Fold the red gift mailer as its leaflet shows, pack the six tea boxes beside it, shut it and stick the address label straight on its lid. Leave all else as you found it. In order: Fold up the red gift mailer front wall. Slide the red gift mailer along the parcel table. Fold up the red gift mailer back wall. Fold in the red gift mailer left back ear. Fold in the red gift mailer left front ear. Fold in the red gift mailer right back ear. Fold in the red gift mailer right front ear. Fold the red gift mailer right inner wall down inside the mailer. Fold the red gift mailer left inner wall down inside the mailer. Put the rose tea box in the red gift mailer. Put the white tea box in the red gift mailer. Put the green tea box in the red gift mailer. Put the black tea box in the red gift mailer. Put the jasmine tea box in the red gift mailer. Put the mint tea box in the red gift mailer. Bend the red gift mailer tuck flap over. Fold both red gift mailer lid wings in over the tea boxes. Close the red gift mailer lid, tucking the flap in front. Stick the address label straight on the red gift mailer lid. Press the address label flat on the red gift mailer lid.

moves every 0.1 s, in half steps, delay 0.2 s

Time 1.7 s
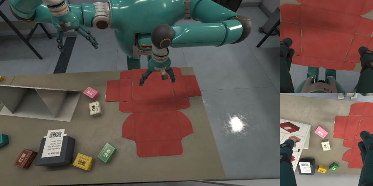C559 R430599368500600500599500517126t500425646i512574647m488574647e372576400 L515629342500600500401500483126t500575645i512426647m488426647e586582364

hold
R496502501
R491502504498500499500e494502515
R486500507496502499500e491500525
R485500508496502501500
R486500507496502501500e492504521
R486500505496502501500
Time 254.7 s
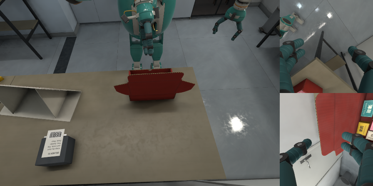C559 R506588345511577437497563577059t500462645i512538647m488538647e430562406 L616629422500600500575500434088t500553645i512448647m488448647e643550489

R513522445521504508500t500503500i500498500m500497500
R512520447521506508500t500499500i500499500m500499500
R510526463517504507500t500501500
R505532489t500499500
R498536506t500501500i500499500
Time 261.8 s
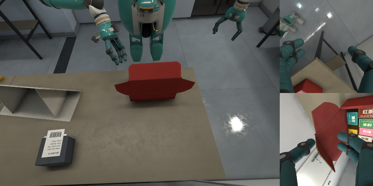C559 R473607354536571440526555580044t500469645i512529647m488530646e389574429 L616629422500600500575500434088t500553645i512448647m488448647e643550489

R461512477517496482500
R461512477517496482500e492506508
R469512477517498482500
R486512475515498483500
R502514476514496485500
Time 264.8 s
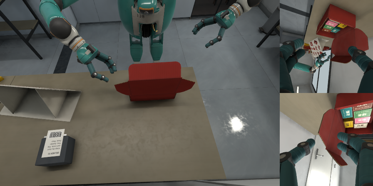C559 R463614342563570465532517593044t500469645i512529647m488530646e390582427 L572612393425561472539506408088t500553645i512448647m488448647e645564476

L499440404461474531500e496534468
L514450402467468524500e494536467
L526458403472462519500e492536469
L535468408475458514500e489536470
L542500412488458507500
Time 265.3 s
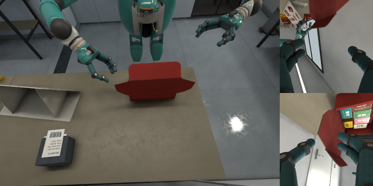C559 R463616342563570466532517593044t500469645i512529647m488530646e391582427 L567591365421516441558486420088t500553645i512448647m488448647e644573468

L545520417498458501500
L543534427505460495500
L535552439515466490500e484526469
L526564451522474487500e482528468
L515588460532480482500e478532465
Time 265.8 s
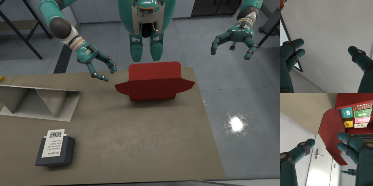C559 R463614341563570465532518593044t500469645i512529647m488530646e391581427 L579591341449506414584482448088t500553645i512448647m488448647e640582459

L498594477537490479500e478530467
L486584492536500481500e479522470
L474580505536510481500e479518470
L469566514534518480500e479514471
L474540512528522481500e481508472
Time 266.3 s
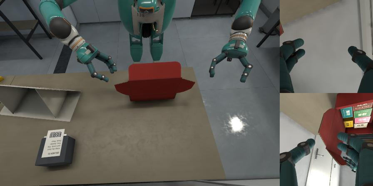C559 R463614341563570465532518593044t500469645i512529647m488530646e391581427 L581612333463536414587481455088t500553645i512448647m488448647e635589451

L486514507522524481500e481500472
L495500505517524482500
L495480505512526487500e483490477
L491480510509530488500
L489478511506532491500
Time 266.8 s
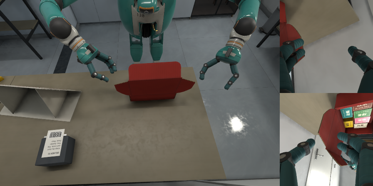C559 R463614342563570465532518593044t500469645i512529647m488530646e391581427 L576622336457562434572480434088t500553645i512448647m488448647e630590443

L486474513505530495500
L483474516505530497500
L483472516502530499500
L485474517500526500500
L486478515499524502500
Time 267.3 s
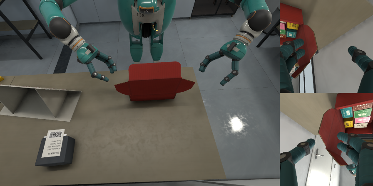C559 R463614342563570465532518593044t500469645i512529647m488530646e391581427 L572616340445569453549481415088t500553645i512448647m488448647e626588438

L488480513499522502500
L491482512499518502500
L494486509499512502500
L495490505499508502500
L497496503
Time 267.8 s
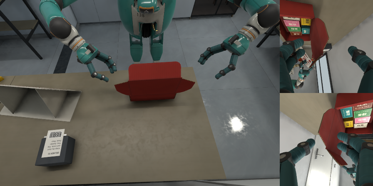C559 R463614342563570465532518593044t500469645i512529647m488530646e391581427 L569610344436568465531481407088t500553645i512448647m488448647e624586435

hold
L500500500500500500500
hold
hold
hold
R506510491498496499500t500499500i500502500m500502500 L478522488500504500500t500498500i500502500m500501500
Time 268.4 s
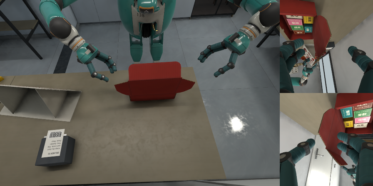C559 R463614342563570465532518593044t500469645i512529647m488530646e391581427 L568608345434568468526481405088t500553645i512448647m488448647e623586435

R511520482496492499500t500497500i500504500m500503500 L459544474500506500500t500490500i500509500m500509500
R512528478496490499500 L450554470500508500500t500488500i500512500m500512500
R512524478496490499500t500501500i500501500m500500501 L454548471498506499500t500490500i500512500m500512500
R519524484t500501500i500499500m500499500 L462538479t500494500i500512500m500512500
R524524488t500503500i500496500m500497500 L470530488i500512500m500512500
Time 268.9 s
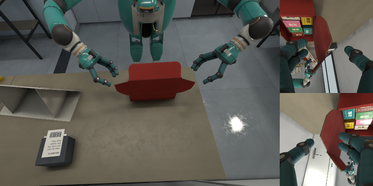C559 R465618338565568467527520594049t500466645i512533647m488532646e394585425 L559617340432568471521481404070t500544646i512457646m488457647e617590430

R526524488t500505499i500496499m500496499 L473526491500500500500t500495500i500505500m500506500
R524524488500502500500t500503500i500497500m500497500 L476526489500498500500t500489500i500507500m500507500
R516516494499514502500t500510500i500490500m500490500 L484514498501486498500t500488500i500505500m500505500
R507504504499528504500t500511500i500489500m500489500 L494504509501470498500t500488500i500509500m500509500
R503496513497530503500t500511500i500488500m500488500 L500496515499464498500t500488500i500512500m500513500
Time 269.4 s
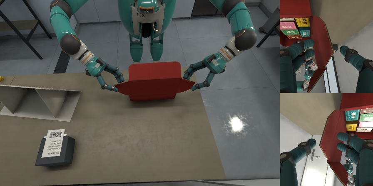C559 R471625334565568467527520594040t500471645i512529646m488528646e400589421 L551625337433568470523480405047t500534646i512469647m488469647e610594426

R502498515496524501500t500504500i500495500m500495500 L500500516499466496500t500497499i500503499m500503499
R501502513496522501500t500504500i500495500m500495500e480480513 L496500514499470498500t500489497i500509498m500509498e530486520
R501502513498524501500t500504500i500495500m500495500 L495500511498474499500t500495500i500505500m500505500
R502498515496524501500t500504500 L497498512496476499500t500502501i500503501m500504501
R504500516496526501500t500504500i500495500m500495500 L498500514496478499500i500503501m500503501
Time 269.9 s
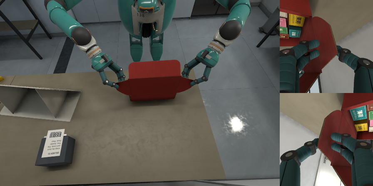C559 R471625337553568450549524584017t500483645i512516646m488516647e394585425 L551625340447569451550478416022t500520644i512480646m488481646e619593432

R506500516500528500500t500499500i500495500m500495500 L496500514496476499500i500504500m500505500
R509500513502526499500i500495500m500500499 L496500514496474499500i500505500m500506500
R509500511502526499500i500495500m500501500 L492502514498474499500i500505500m500506500
R509500513504528499500i500495500 L492500514502472501500i500505500m500501500
R509498513504526499500t500505498i500498499m500497499 L491500512504472501500i500505500m500499500
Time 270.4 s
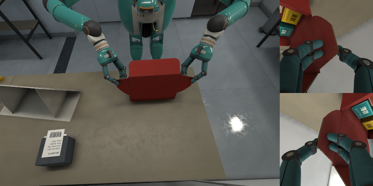C559 R472625341539568438567525570012t500482646i512509647m488512647e393583426 L550625343461567437567474430021t500525646i512486647m488487647e622593435

R511498513505526497500t500515494i500492496m500489496 L489500509504474501500i500505500
R513498512508530492500t500523489i500487492m500483492 L489500511503474503500i500505500
R520496512511532489500t500522489i500486492m500480491 L491498512505474503500i500505500
R520496512514532487500i500485492m500480491 L486498513509472506500t500489497i500506497m500508497
R518498511514530487500t500518491m500483492 L480498511511468511500t500480493i500511494m500515494
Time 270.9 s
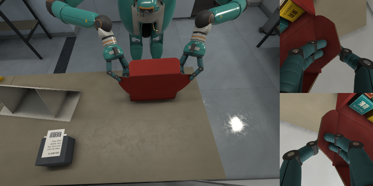C559 R475625344525571434584518551002t500488643i512504645m488511646e396586423 L548625346476569431583478449018t500525646i512493647m488487647e620595433

R511498507508518492500t500517492 L477498510513468514500t500475489i500514491m500519491
R506498502m500486493 L477498510511472513500t500481491m500514493
R504498501500502500500 L486498507506482510500t500483492i500511495m500514494
R502500501 Lm500512495
L498500501502500501500i500511495
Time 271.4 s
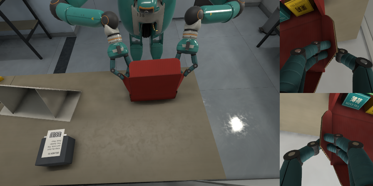C559 R478624346519574436593508537000t500489643i512503644m488507645e401587420 L544624349487574433596491472000t500514642i512500643m488496643e613597428

Rt500518491i500485492m500486494 Li500512494
Lt500483493
R501500502500502500500 L498500501499498502500
R509502506499514496500 L490500506497486505500
R515502512496526491500 L483502510495474509500t500482491i500513493m500512494
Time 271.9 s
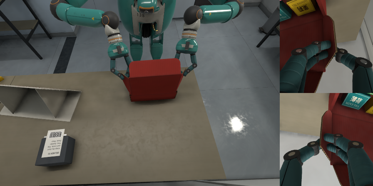C559 R478624346519574435593508536000t500489643i512503644m488507645e401587419 L543624349487574434596492473000t500515643i512501643m488497644e612597428

R519502515495532488500 L478504511495468511500
R519504513495532488500 L478504513495466511500
R519504515493530488500 L478506513491472512500
R519506515489526487500 L480508513487476511500
R517508515487522488500t500517492i500484491m500488494 L481508516487478511500
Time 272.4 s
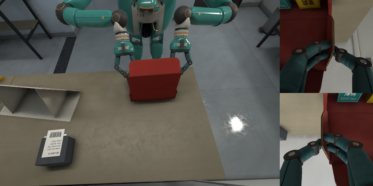C559 R481625349508570430599500512000t500489643i512502644m488506645e406591417 L539625351499570429600500498000t500514643i512501644m488498644e606602425

R516508517486520490500 L481510516487480509500
R509512521481512493500 L487514519482488505500t500482492i500515492m500510495
R504516524476504496500 L493520525477496502500
R501520527476502498500 L496522530475500500500
R501518527476500498500 L495522526476502498500
